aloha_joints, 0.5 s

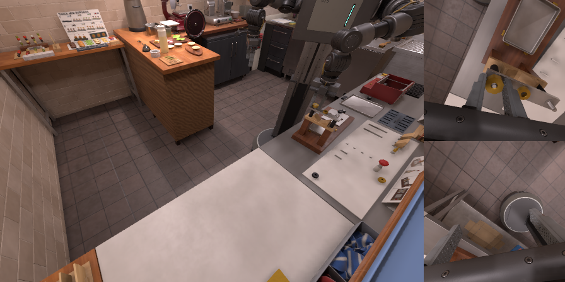R joints 120 51 -124 125 -71 9 -135, 431 -351 1186, 0 0 -100, -91 -42 0, 110. L joints 93 2 -110 70 -72 10 147, 580 54 1087, 0 0 -100, 21 98 0, 27. Torso joints 939. Base. Camera 1477 -88 1580, -64 -30 -71, -44 90 0
[1.630, 0.026, -1.921, 1.216, -1.263, 0.175, 2.563, 0.24, 2.097, 0.889, -2.170, 2.178, -1.244, 0.165, -2.354, 1.00, 0.939, 0.000, 0.000, 0.000]

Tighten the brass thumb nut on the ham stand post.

[1.717, -0.005, -2.104, 1.265, -1.098, 0.297, 1.725, 0.00, 2.102, 0.888, -2.169, 2.177, -1.247, 0.171, -2.355, 1.00, 0.937, 0.000, 0.000, 0.000]
